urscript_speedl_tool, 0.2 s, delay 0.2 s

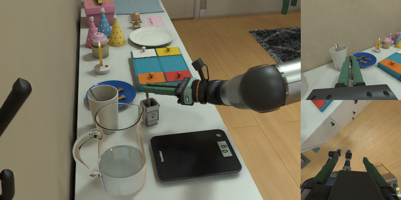R 444 406 1089, 0 100 0, 59 0 81, 80. L -14 551 839, -93 14 35, 35 0 94, 8. Camera 679, -1 58 82, 100 1 0

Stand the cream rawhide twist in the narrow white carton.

speedl(in_tool([0.000, 0.000, 0.000, 0.00, 0.00, 0.00]), a=5) # right
rq_move(0) # right
speedl(in_tool([-0.039, 0.004, 0.008, 0.00, 0.00, 0.00]), a=5) # left
rq_move(234) # left
